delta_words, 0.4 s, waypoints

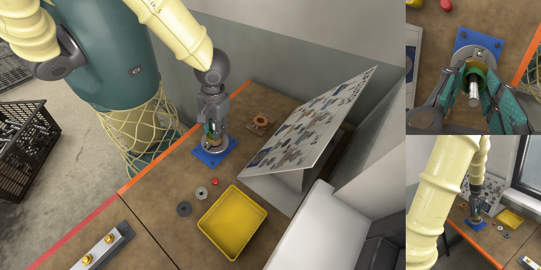R 4 479 394, 0 100 1, -74 0 68, 36. Base. Camera 588, -6 79 61, 100 7 0

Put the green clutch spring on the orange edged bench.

R up 9 close 3 B500500500
